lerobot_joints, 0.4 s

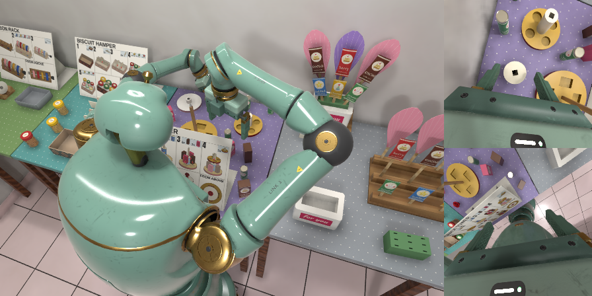R joints 134 20 -85 107 -93 118 -130, 346 -37 428, 0 0 -100, 0 -100 0, 110. L joints 88 38 -90 44 -86 77 -89, 662 320 120, 21 -43 -88, -90 -43 0, 72. Torso joints 293. Base. Camera -59 -420 1049, 42 44 -79, 66 -75 -6
{"right_j1.pos": 134.5, "right_j2.pos": 20.2, "right_j3.pos": -85.0, "right_j4.pos": 106.7, "right_j5.pos": -92.9, "right_j6.pos": 118.1, "right_j7.pos": -129.9, "right_grip.pos": 100, "left_j1.pos": 87.6, "left_j2.pos": 38.1, "left_j3.pos": -89.9, "left_j4.pos": 44.2, "left_j5.pos": -86.2, "left_j6.pos": 77.0, "left_j7.pos": -88.8, "left_grip.pos": 65, "t1.pos": 293.4, "forward.pos": 0.0, "left.pos": 0.0, "turn_left.pos": 0.0}

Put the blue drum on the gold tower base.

{"right_j1.pos": 134.5, "right_j2.pos": 20.2, "right_j3.pos": -85.0, "right_j4.pos": 106.6, "right_j5.pos": -92.9, "right_j6.pos": 118.1, "right_j7.pos": -129.9, "right_grip.pos": 100, "left_j1.pos": 86.7, "left_j2.pos": 36.5, "left_j3.pos": -89.6, "left_j4.pos": 41.1, "left_j5.pos": -85.7, "left_j6.pos": 76.9, "left_j7.pos": -90.6, "left_grip.pos": 65, "t1.pos": 293.3, "forward.pos": 0.1, "left.pos": 0.1, "turn_left.pos": 0.0}
